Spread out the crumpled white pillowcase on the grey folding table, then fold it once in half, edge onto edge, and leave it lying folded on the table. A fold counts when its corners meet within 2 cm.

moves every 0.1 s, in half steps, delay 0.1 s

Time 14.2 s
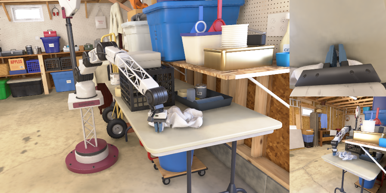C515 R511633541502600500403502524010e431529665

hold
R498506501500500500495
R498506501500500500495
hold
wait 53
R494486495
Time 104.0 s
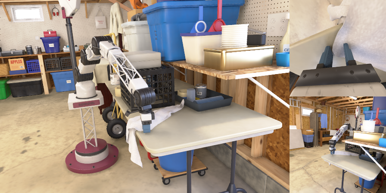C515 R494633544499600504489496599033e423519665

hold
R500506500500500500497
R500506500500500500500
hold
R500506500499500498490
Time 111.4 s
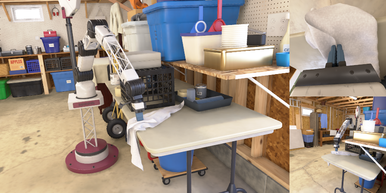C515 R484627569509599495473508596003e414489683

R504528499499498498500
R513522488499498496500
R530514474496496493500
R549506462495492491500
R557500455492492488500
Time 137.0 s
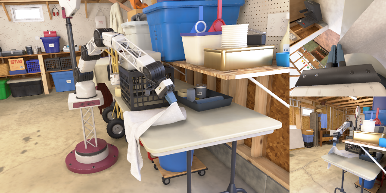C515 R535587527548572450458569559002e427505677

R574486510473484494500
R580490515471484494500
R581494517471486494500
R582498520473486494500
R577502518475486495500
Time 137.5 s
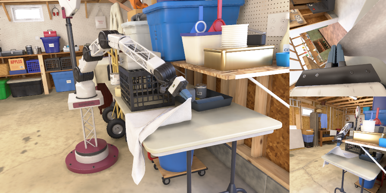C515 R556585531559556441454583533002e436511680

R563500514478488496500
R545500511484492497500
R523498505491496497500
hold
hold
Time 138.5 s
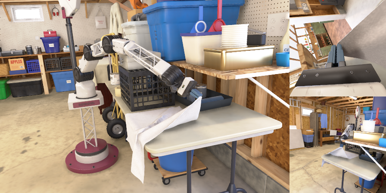C515 R566585533564547439455587519002e440518681

hold
hold
hold
hold
hold
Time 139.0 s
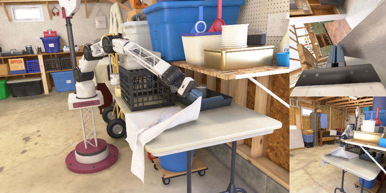C515 R566585533564547439455587519002e440518681

hold
hold
hold
hold
hold
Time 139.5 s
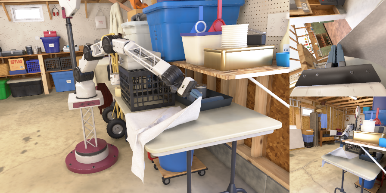C515 R566585533564547439455587519002e440518681

hold
hold
hold
hold
hold
hold
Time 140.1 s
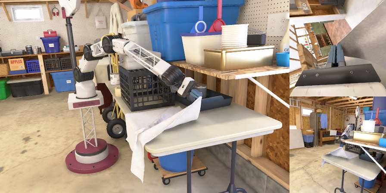C515 R566585533564547439455587519002e440518681

Re503486495
hold
Re505482494
hold
Re503484495
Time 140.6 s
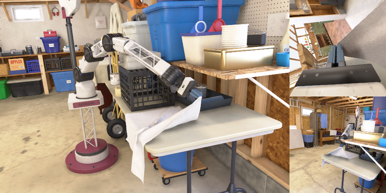C515 R566585533564547439455587520002e441515680

hold
hold
hold
hold
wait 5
R507516502
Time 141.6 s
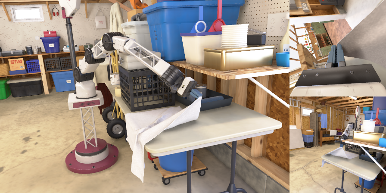C515 R566585533564547439455587519002e441513680

R513532507499502503500
R516548510
R518548509496502501500
R518548509
R516544510499500503500
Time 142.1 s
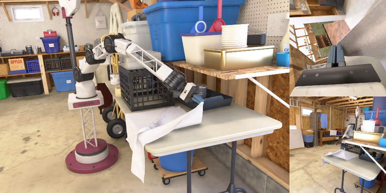C515 R570592535562546436455587518002e444519680

R500502500500500500500
hold
hold
R496504499502500499500
hold
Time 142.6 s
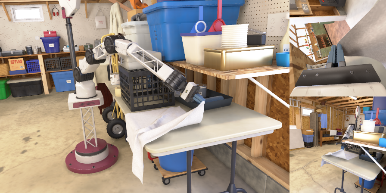C515 R570592535562545436455587518002e444519680

R502498499500500500500
R504494501
R504492499
R501488497
R500492500
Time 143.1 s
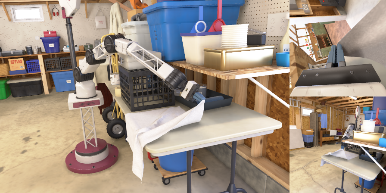C515 R570590534562545436455587518002e444517680

hold
hold
hold
R500500500
hold
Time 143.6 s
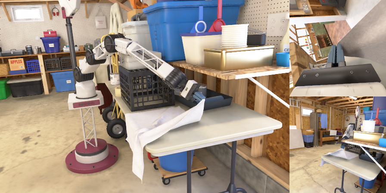C515 R570589535562545436455587518002e444517680

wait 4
R500500500500500500536
R500496500
R500494500
R500492500
R500492500
R496480501
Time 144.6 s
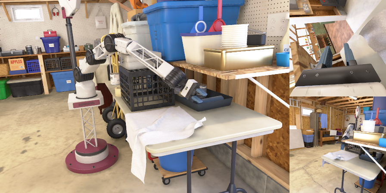C515 R570587535562545436455587518038e444516681

R490468503
R475462501509504501500
R460470498516506503504
R444474496521508506500
R434472496527512506507
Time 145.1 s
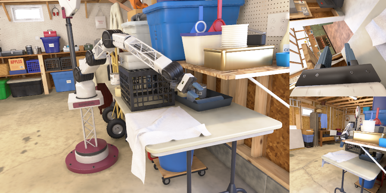C515 R562580535559553439454584528038e439506682

R426468492529512506500
R421476489529512506503
R419484483529512506500
R416486478529514506504
R411496471526514504500
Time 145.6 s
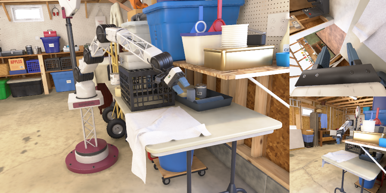C515 R540573531549570449455571554052e429498680

R412504467524512503504
R410510461521512502500
R415512462520512502503
R414516460520512502500
R414516460520512502503
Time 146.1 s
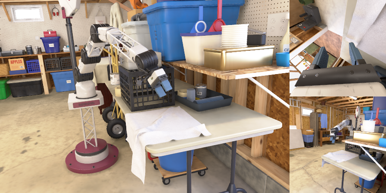C515 R517576521542580458462558572059e419498673

R414520460520512502500
R414522460519512500504
R417528461519512500500
R419532462520514502500
R423544468519510500500
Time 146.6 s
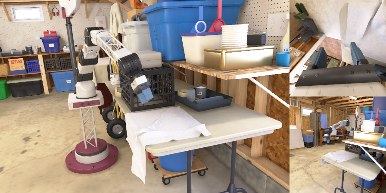C515 R496581512538587468470545584066e411503666

R425552467516504499504
R430556472514502498500
R435566474513502496500
R440568475513502496500
R440568475514502498504
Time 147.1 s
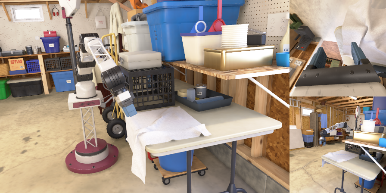C515 R475599503539590480474531592070e401515655

R443570478514502498500
R443566478511502496500
R450560482510502497500
R464544486508502498500
R479526492
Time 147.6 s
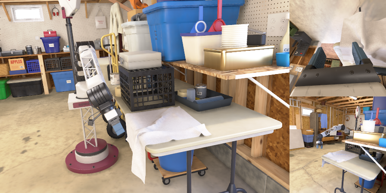C515 R462615498541591489477522595074e395527647

R491510497502500499500
hold
R500500500
hold
hold
R521498508504506499490
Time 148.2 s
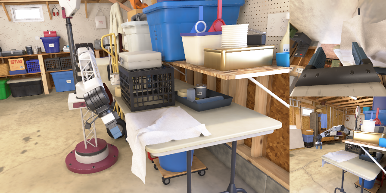C515 R460616498541591490477521595074e394528647

R546496519506512498469
R568496529508518498500
R580494534511524496460
R590494539513526496466
R592496538511526496467
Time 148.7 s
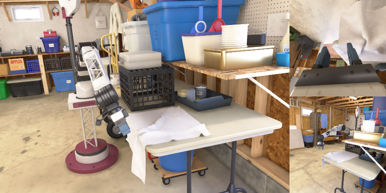C515 R476615504542590490493514599035e403526651

R592506538510522497500
R591518536508518498494
R587532536
R580540534501504497495
R567542527
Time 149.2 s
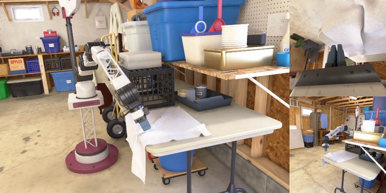C515 R500620514542590490508508599000e416530655

R550538520500500500500
R531536511
R514536504
R504530492
R507520483
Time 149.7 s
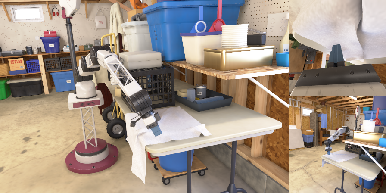C515 R510630518542590490509507599000e421537655

R508510472
R512504465
R513504462
R512500465
R501480477
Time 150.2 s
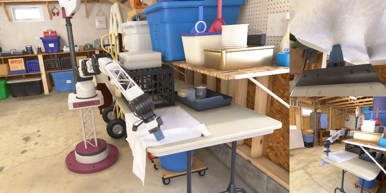C515 R513631510542590490509507599000e422550651

R489456491
R475440501
R463444509498496501514
R443450518499490503500
R424460526497484505526
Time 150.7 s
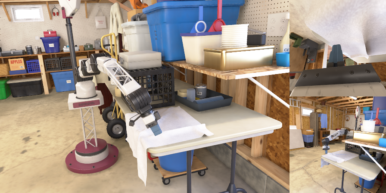C515 R508621508542590490508508599000e419544651

R411470532498480507500
R410472534498480507528
R408474535498480507500
R408476535499480509512
R410474534499480509500
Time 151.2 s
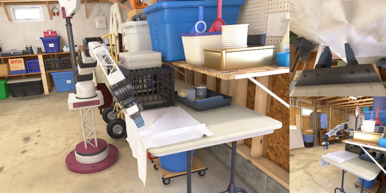C515 R483611518539592494488511599045e405513658

R416476533498482507506
R428480525497486505500
R449488518499490504500
R474494510501494504500
R490496503
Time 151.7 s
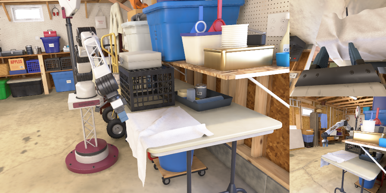C515 R465606525535594497475512596057e397501662

hold
hold
R514502498495494497495
R529506493489488493486
R545510490484484490500
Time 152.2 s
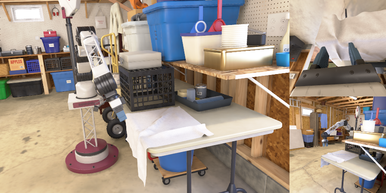C515 R467606525536593497472514595057e398502662

R553512490482480489476
R560512490479476488500
R562510489479476488485
R562510491481478487500
R560514490481478485490
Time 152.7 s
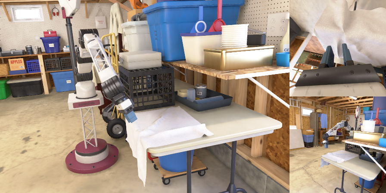C515 R482609522547588489456533583024e403507661

R560516490479476486500
R562514491479478488496
R567518492484482488500
R572528490489488491500
R579538490494494495500
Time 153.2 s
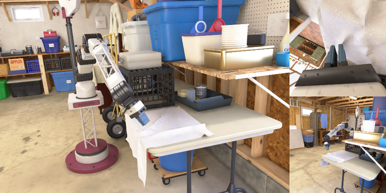C515 R499614519558580486446551567008e410518658

R586540492497498499492
R582542493
R572540494
R549538497
R526536496
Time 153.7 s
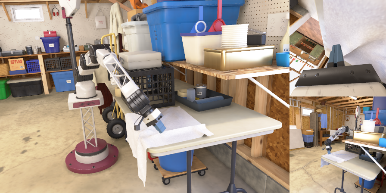C515 R519625517559579485445553565000e421537656

R509532495
R506528494
R505518484
R508506472
R509504470
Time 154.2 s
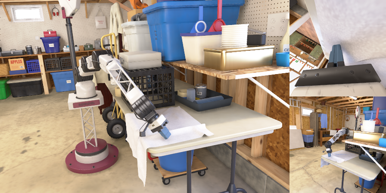C515 R522631514560579485446553565000e423546653

R506498473
R495476485
R481450500
R469436510502500499500
R459444517504502501510
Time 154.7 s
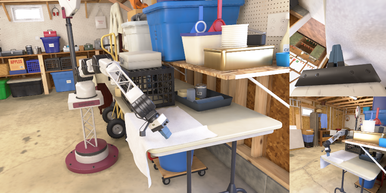C515 R522625510560579485446553565000e422547652

R445454532511508503500
R430460545518514503517
R422470552522516504500
R418474553523516505519
R418476553523516505500
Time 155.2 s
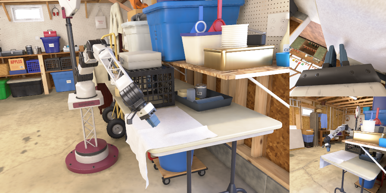C515 R504613521557582490453543577024e411516660

R419474555523516505508
R419476557523518505500
R419476555523518505508
R419480557523516507500
R420488561525516507508
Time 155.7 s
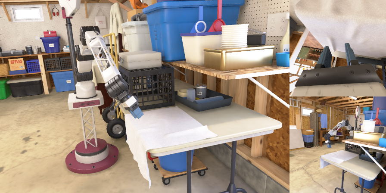C515 R482606536553585498465524591041e400495668

R421496562525518505500
R422504564522518504505
R429516568521516502500
R434524569519516500505
R438534570519516500500e472460519
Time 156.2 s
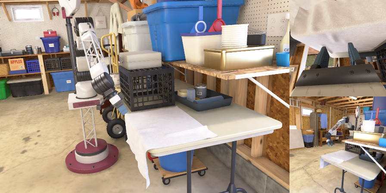C515 R462607553551586507480504598059e390482677

R442538570519516500505
R445546572517516501500
R445546572517516501505
R447546571516516499500
R448548569516516499506
